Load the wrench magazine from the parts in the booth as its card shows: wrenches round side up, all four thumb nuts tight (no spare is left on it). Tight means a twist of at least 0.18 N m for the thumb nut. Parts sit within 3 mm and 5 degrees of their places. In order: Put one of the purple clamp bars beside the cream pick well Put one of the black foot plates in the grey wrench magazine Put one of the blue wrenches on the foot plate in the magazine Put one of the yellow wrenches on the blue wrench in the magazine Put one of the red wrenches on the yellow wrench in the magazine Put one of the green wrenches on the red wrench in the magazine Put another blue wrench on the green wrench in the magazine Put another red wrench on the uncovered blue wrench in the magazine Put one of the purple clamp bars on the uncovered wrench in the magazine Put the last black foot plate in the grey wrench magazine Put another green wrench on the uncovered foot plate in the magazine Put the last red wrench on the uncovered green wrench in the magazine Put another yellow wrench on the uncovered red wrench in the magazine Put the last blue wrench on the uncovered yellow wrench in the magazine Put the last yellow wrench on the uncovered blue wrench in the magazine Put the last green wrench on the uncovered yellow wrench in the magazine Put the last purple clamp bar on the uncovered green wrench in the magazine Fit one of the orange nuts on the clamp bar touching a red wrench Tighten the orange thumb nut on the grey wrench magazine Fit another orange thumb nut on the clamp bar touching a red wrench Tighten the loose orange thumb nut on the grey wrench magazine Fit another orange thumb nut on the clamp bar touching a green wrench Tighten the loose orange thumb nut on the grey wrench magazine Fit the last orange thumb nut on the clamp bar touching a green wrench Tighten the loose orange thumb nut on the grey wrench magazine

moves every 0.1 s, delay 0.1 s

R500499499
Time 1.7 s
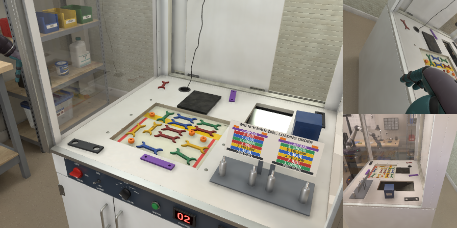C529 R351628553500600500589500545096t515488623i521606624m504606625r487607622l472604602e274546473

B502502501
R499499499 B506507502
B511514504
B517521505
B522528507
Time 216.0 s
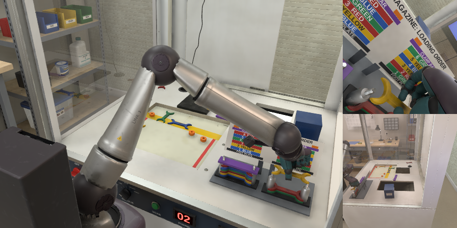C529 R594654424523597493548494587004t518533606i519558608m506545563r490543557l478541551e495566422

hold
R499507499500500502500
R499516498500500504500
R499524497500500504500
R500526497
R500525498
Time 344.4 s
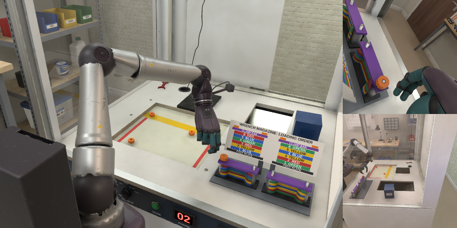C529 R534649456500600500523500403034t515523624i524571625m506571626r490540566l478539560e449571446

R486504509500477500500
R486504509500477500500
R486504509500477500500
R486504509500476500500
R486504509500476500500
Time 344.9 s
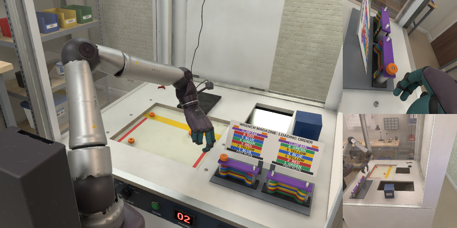C529 R528651461500600500559500419034t515523624i524571625m506571626r490540566l478539560e439565437

R486503508500476500500
R486503508501477500500
R486503508501477500500
R486504508500477500500
R486504508500476500500
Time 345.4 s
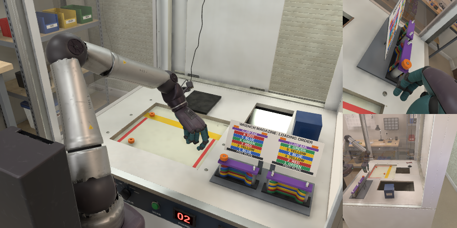C529 R522653465500600500581500442034t515523624i524571625m506571626r490540566l478539560e436561430

R486503508500476500500
R486503508500476500500
R486503508500477500500
R486503508501477500500
R486503509501477500500
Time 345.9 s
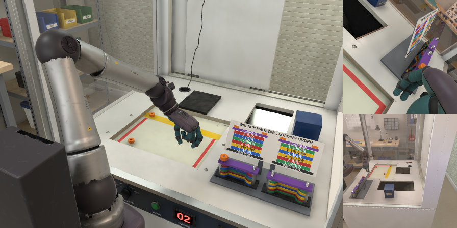C529 R516654469500600499597500474034t515523624i524571625m506571626r490540566l478539560e434556421

R486503508501476500500
R486503508500476500500
R485502508500476500500
R485502508500477500500
R486503507500477500500
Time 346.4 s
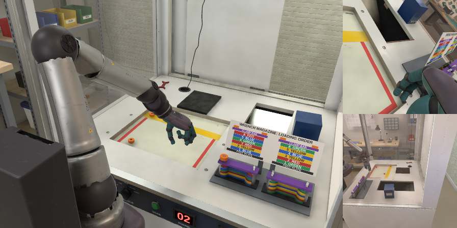C529 R510656473500600500600500510034t515523624i524571625m506571626r490540566l478539560e436552412

R487503508501477500500
R487503508501476500500
R486503509501476500500
R486504508500476500500
R486504509500477500500
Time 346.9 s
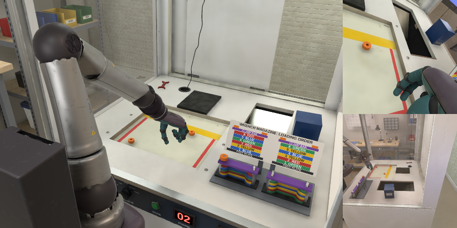C529 R503657478500600500588500547034t515523624i524571625m506571626r490540566l478539560e442549405

R486504509500477501500
R486503508500477501500
R486502508501476500500
R486503508501476500500
R486503508500476500500
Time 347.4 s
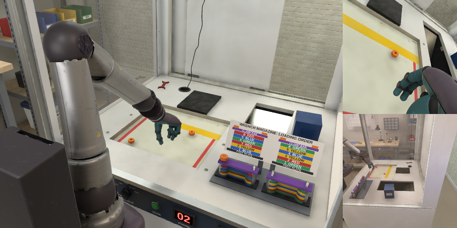C529 R497659481500600499569500572034t515523624i524571625m506571626r490540566l478539560e448548403

R486504507500477500500
R486503508500477500500
R486503508501477501500e527501496
R486502509501476501500
R485502509501476500500
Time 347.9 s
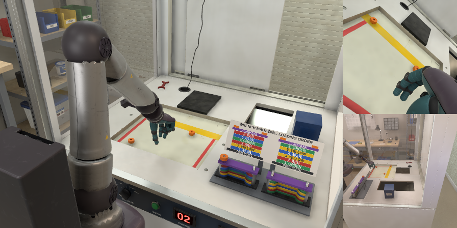C529 R491661485500600499540501592034t515523624i524571625m506571626r490540566l478539560e458548401

R485502509500476500500
R484503509500476500500
R485503509500476501500
R485503509501476501500
R486502509501476501500
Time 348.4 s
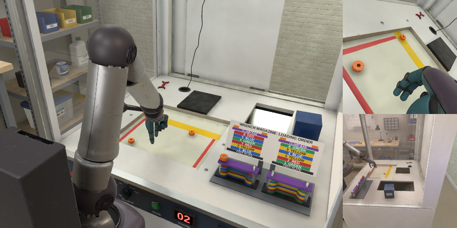C529 R484663489500600499505501600034t515523624i524571625m506571626r490540566l478539560e472549400

R488502507501480500500
R493501504
R496500501500495500500
hold
hold
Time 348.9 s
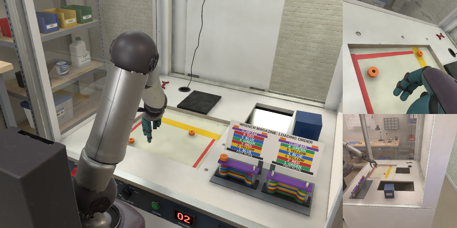C529 R480664493500600500480500598034t515523624i524571625m506571626r490540566l478539560e482552401

hold
R496501502500492500500
R491502505500484500500
R487503508500478500500
R486503509501476500500
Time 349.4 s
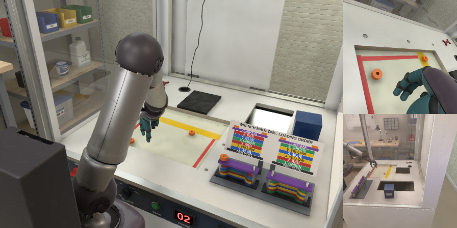C529 R478664494500600499469501595034t515523624i524571625m506571626r490540566l478539560e484553402

R486503509500476501500
R486503508500477501500
R487503508500477500500
R486503508501477500500
R486503509501476500500
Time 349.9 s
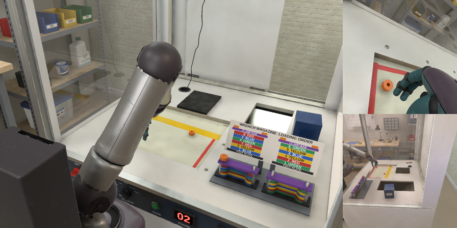C529 R472666498500600500438500579034t515523624i524571625m506571626r490540566l478539560e495560408

R486504509500476500500
R486503508500476500500
R486503508500477500500
R486503508500478500500
R486503508500479500500
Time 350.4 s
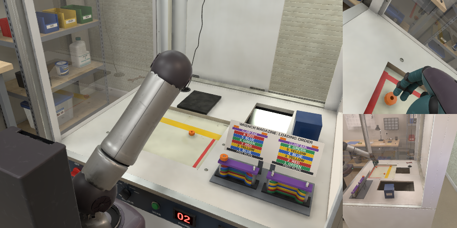C529 R466667502500600500414500552034t515523624i524571625m506571626r490540566l478539560e501567416

R488502507500482500500
R490502506500486500500
R493501503
R496500501500496500500
hold
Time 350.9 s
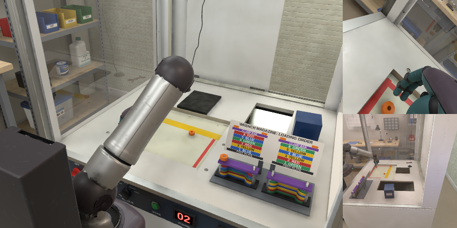C529 R462669505500600500405500532034t515523624i524571625m506571626r490540566l478539560e503573424

hold
hold
R500504499t500497500i499503501m500503500
R500509498
R500514498i500503500
R499516498
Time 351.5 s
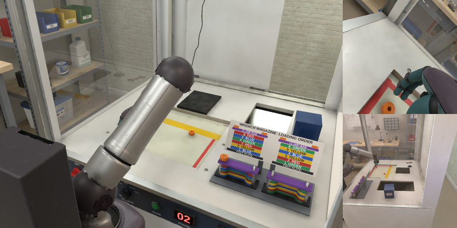C529 R461670505500600500405500531038t515521624i524573626m506573626r490540566l478539560e504574425

R499516499
R500513499
R500508499
hold
hold
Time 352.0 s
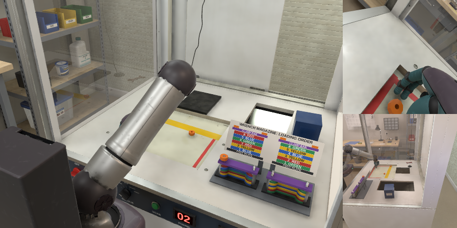C529 R461676505500600500405500531040t515520624i524575625m506574626r490540566l478539560e505577427

hold
Rt500506500i500495500m500494500
hold
Ri500495500m500494500
Rt500504500i500495500m500494500
Rt500504500i500495500m500494500
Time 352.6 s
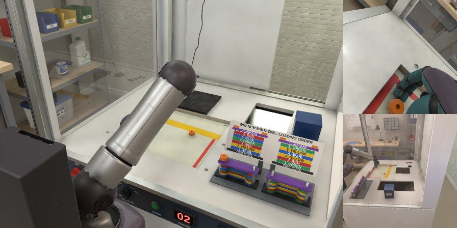C529 R461676505500600500405500531029t515525624i524570625m506568626r490540566l478539560e505577427

Rt500504500i500495500m500494500
R500497499t500499500i500495500m500499499
R500495499t500499500i500495500
R500490499i500495500
R500485499t500507498i499499499m500496499
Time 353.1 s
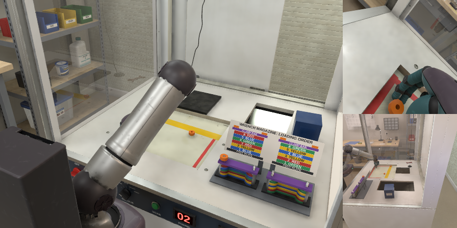C529 R461676505500600500405500531023t515525625i524563626m506564625r490540566l478539560e505577427

R500479499t501513497i499498499m500494499r500501498l501500498
R501476500t501511498m500496499r500500497
R501481500t501511498i499496499m500495498r500500497l501501497
Rt501511497i499494498m499493497r500500497
Rt501512497r500500497l501500497
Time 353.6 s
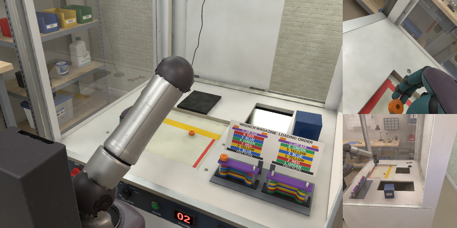C529 R461668505501600500405500531020t515528624i524563626m507563626r490540563l479539558e503573424

Rr500500497l500500498
Rr500500497l500500498
Rr500501497l500500498
R505498495500502501500
R514496489500505501500r500501498l500501498
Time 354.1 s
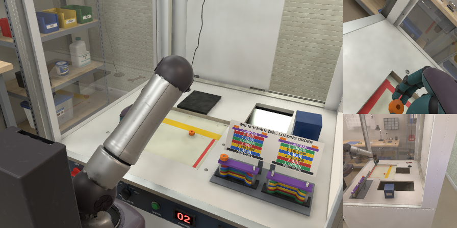C529 R461667505500600500405500531020t515528624i524562625m506563625r490540559l479540554e503573424

R527492481501510500500
R539489474501515500500
R547485468501519500500r499501499l500501499
R551483463501521500500e493475448
R553481461501522500500e487475448
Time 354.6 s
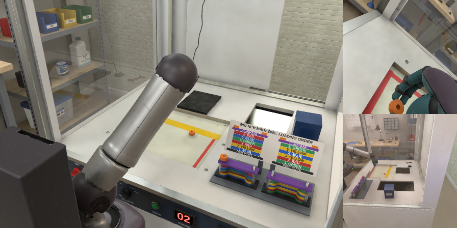C529 R475663496500600501413499549020t515528624i524562625m506563625r490542557l478541552e504565407

R555481461501522499500t501514496m500492497r500501499
R557482461501522499500t501516496i499494498m500491497
R557483460501522499500t501517495i499493498m500490496
R556484459501521499500r500501500
R555483460501521499500
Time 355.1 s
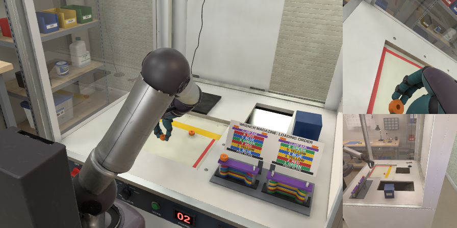C529 R497656481501600503431499573019t515528624i524562625m506563625r490542556l478542551e497558390

R555483461500522499500
R555483462500522499500
R556484462500522499500
R557486463501522499500
R558488463501522499500
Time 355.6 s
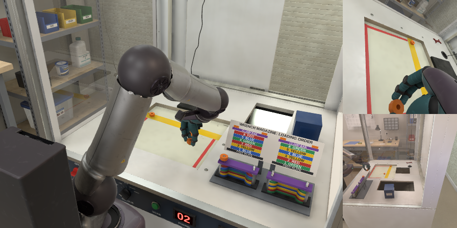C529 R521649464503600503458498591019t515528624i524562625m506563625r490543556l478542551e488553379

R559492463501522499500
R559495463500522499500
R560498464500522499500
R559500465500521498500
R557502467500521498500
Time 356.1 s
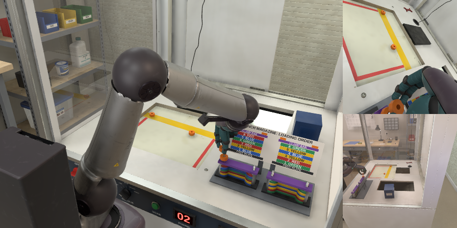C529 R547646448505600503490498600019t515528624i524562625m506563625r490543556l478542551e487553374

R549504471500517498500
R539505477500512499500
R526505485500507499500
R513503492
hold
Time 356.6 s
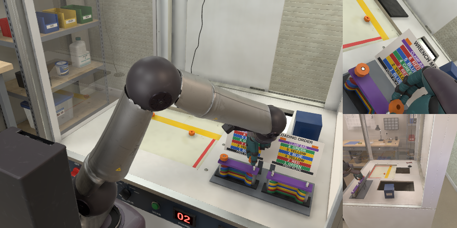C529 R567647436507600502513497599019t515528624i524562625m506563625r490543556l478542551e493557372

hold
hold
R499499500
hold
R499499501
R498498501
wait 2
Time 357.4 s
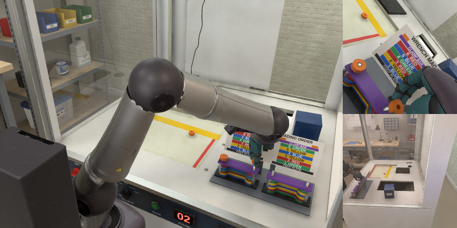C529 R569648436508600501514497599019t515528624i524562625m506563625r490543556l478542551e494557372

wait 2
R499502501
R499505502500500499500
R499506502
R499505501
R499504500t500516495m500489495
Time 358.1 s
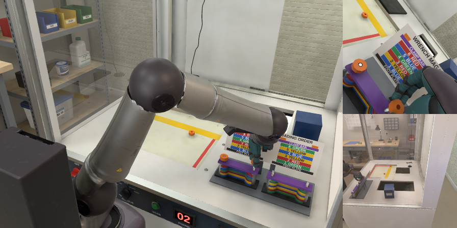C529 R568649436508600501514497599019t515528624i524562625m506563625r490543556l478542551e494557372

R500505500
hold
Rt500514497i499496499m499491496
Rt500512497i499497499m499492496
hold
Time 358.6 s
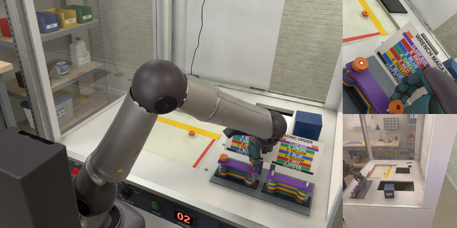C529 R568651436508600501514497599019t515528624i524561625m507562625r490543556l478542551e495558372

Rm500492497
hold
hold
R501502500499500505500
R501504500498500509500
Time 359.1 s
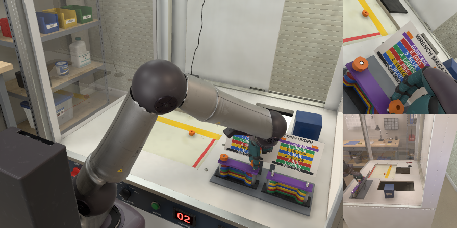C529 R569651436509600501514497599020t515527624i523562625m507562625r490543556l478542551e495558372

R501506500499501508500
R501505499499506504500
R500503500500523501500
R500501500500542500500t500514496m499491496
R500501499500551500500t501516496i499496499
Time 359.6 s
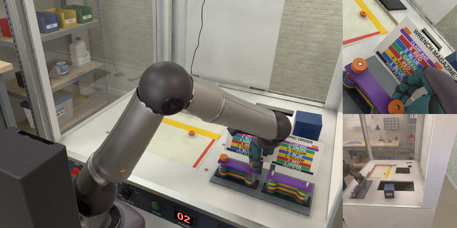C529 R569653437500600500523500597020t515527624i523561625m507562625r490543556l478542551e497558374

R500501499500550500500t501518495i499495499m499490496
R500501499500546500500
R500500498500541499500
R499500498500538499500e475493536
R499501498500535499500
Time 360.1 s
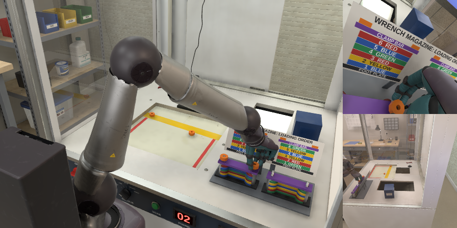C529 R569653437499600500580501559019t515528624i523561625m506562624r490543556l478542551e483551388

R499501499500535500500e482499534
R499501499500535500500
R499501499499536500500
R499501499499536499500
R500501499499543499500e490510543
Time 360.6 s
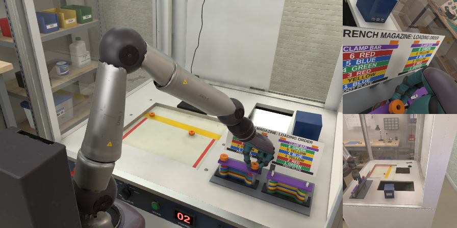C529 R569653437499600501599501511019t514528624i523561625m506562625r490543556l478542551e475550403

R500501498499552500500
R499501498499560500500
R499501499499564500500
R498501499499565499500
R498501499499565500500
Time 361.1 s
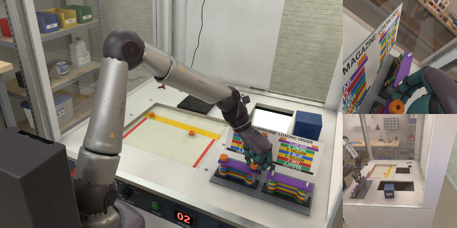C529 R569653436500600501579501439019t514528624i523561625m506562625r490543556l478542551e474557423

R498501499499565500500
R498501499500565501500
R498501500500565501500
R498501500501564501500
R498501500500549501500
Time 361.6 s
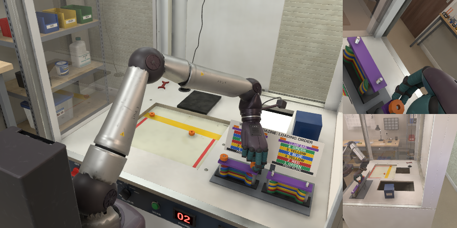C529 R569653436501600500494500400019t514528624i523562625m506563625r490543556l478542551e487574440

R498501500500528501500
hold
hold
hold
R498500501501499500500t501515496m500490496
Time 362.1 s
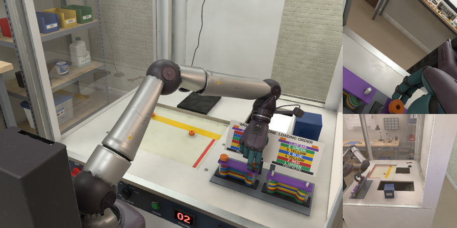C529 R569653436500600499453499412019t515528624i523562625m506562625r490543556l478542551e496581441

R498500501501495500500t500507498i500498499m500495498
R498500501501475500500t500499500i500501500m500501500
R499500501500454500500t500497500i500502500m500502500e467472494
R499499500500438500500t499495500i500504500m500504500
R499499500500431500500t499495500i500507500m500506500r500499502l500499502
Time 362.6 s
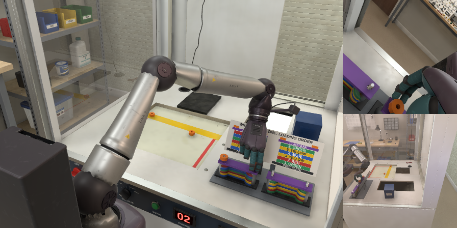C529 R569653436500600500475500403023t516526624i524564626m506564625r490543556l478542551e491577440

R499499500500429500500t500498500m500506500r500500504l500499503
R499499500499429500500i500503500m500503500r500499503l501497504
R499500500499429500500t500501500r500498506l501499505
R499500500500430500500r500498505
R498500500500435499500r500500503l500500503
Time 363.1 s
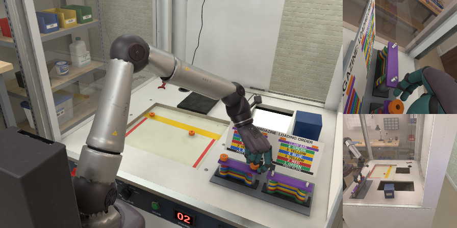C529 R569653436499600500570500429033t515523624i524570626m506571625r490541561l479539556e474559427

R498500500501440499500r500500502
R498499500501446499500r500500502l500500501
R500498499501454499500
R500497499501461499500
R500497499501464499500e515497461
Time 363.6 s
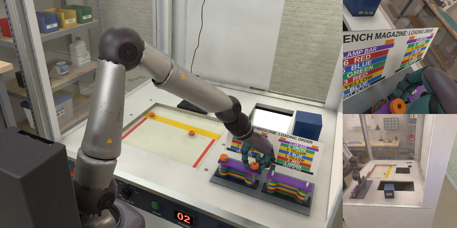C529 R569653437499600500600502508032t515523624i524570626m506570625r490541565l478539559e475551405

R500498499501465499500
R500498499501465499500e518502465
R500498499501465499500l501500501
R500498499501464499500
R500499499501458500500
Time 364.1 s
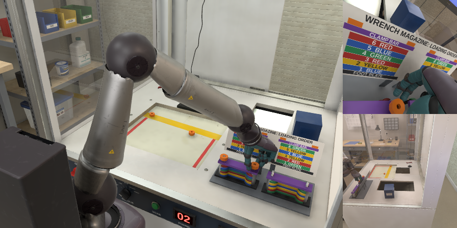C529 R569653436499600499582501557032t515523624i524570626m506570625r490541566l479539559e482551389

R500498500501448500500
R499498500502438500500
R499498500502432500500
R499498499502430500500
R500499499501430501500
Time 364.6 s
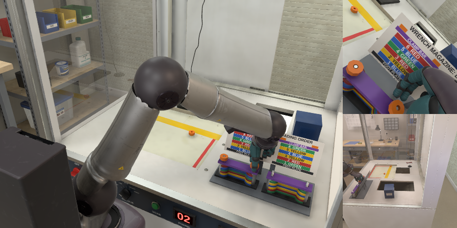C529 R569653437500600499518501598032t515523624i524570626m506570625r490541566l479539560e498559374

R500500498500430501500
R499500498500430501500
R499500498500440501500
R499500499500462501500
hold
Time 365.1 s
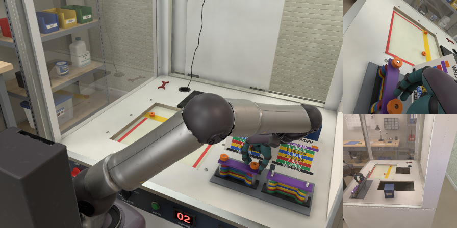C529 R569653437500600501421500562032t515523624i524570626m506570625r490541566l479539560e522579377

hold
hold
hold
R499499499500501500500t500505500i500495500m500496500
R499499499500502500500
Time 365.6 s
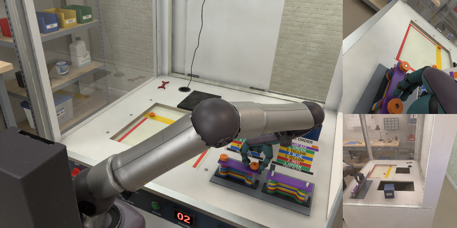C529 R569653437500600500416499555032t515524624i524570626m506570625r490541566l479539560e523580378

R499499498500503499500t500505500i500494500m500496500
R498500499500507499500t500499500m500496500
R498500499500525500500t501509498i499495499m500497499l500500499
R498499500500546500500t503523492i498490496m499492496r500500497l500500497
R499499499500561500500t505535486i498485494m499487494
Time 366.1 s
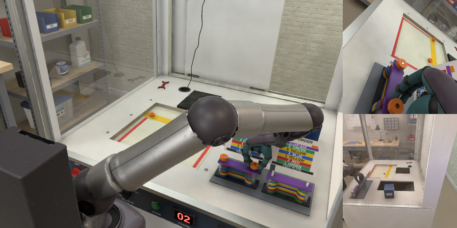C529 R569653436500600500428500569021t514528624i524563625m506564624r490541566l479539559e521578376

R498498500500568500500t505535485i498484494m499487494r500500497l501500497
R498498501500570500500t506535484i497482493m500486494r500500497l501500498
R499498501501570499500t506533486i497483494m500487495l501500498
R499498501501569499500t507530488i497485495m500489496r500500497l500500498
R499499501500566499500t506525491i498489496m500492497l500500498
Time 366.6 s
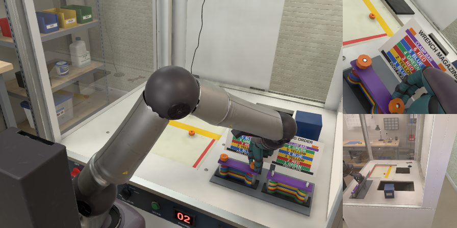C529 R569653436499600499519501598017t512530624i524562625m506562624r490541561l479539555e501561373

R499499501500557499500t506519494i498492498m500494498r500500497l500500498
R499499501500547499500t506515496i498494498m500496499l500501498
R499499501500539499500t506512497i498495499m500497500r500501498l500501498
R499499501500536499500t505510497m500498499
R499499501500535499500t504511497r499501499l500501499e478496535
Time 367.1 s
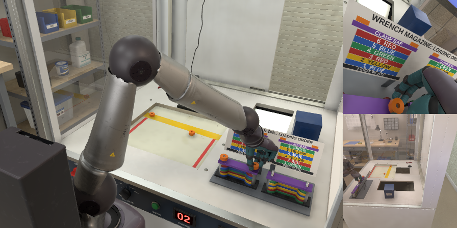C529 R569653436499600500582501557019t514529624i524563625m506563625r491541557l479540552e483551387

R499499501500534499500t503513497i499493498m500497499r499501499
R500499501500534499500t504517495i499491497m500495498l500501499e483501534
R500499501500534499500t504520493i499489496m500493497r500502499
R500500501499540500500t505519494
R500499501499547500500i498490497
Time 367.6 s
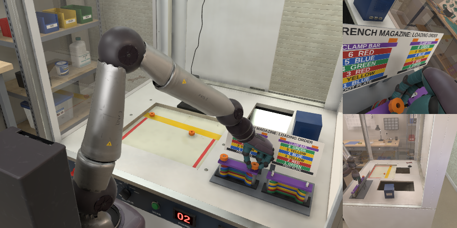C529 R569653436499600501600501509018t514530624i524563625m506563624r490543556l478542551e475550402

R501499501499554499500t505520494
R500499501498561499500t505521493i497489497
R500499500498566499500
R501499500498569500500e520535553
R500499500499570500500t505520494i498490497m500494498
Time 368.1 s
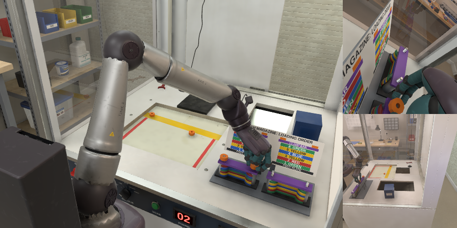C529 R569653436500600501572501430018t514530624i524563625m506563624r490543556l478542551e473558424

R500499499499570500500
R500499499499570500500t505518494i499491497
R500499499500570501500t505517495m500495498
R500499499500561501500t505515495i499492497
R500499499500539501500t505515496m500496499
